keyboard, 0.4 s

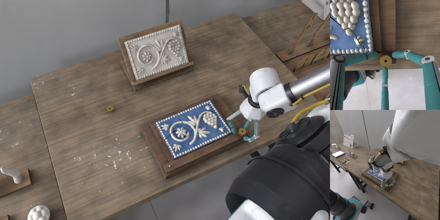R 292 938 514, 0 100 0, 99 0 -13, 38, tips 0 -25 200, 22 13 200, -22 13 200. Base. Camera 997, 0 84 55, 100 0 0

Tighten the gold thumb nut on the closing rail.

> x28 thumb 0 9 0 index -7 -4 0 middle 7 -3 0
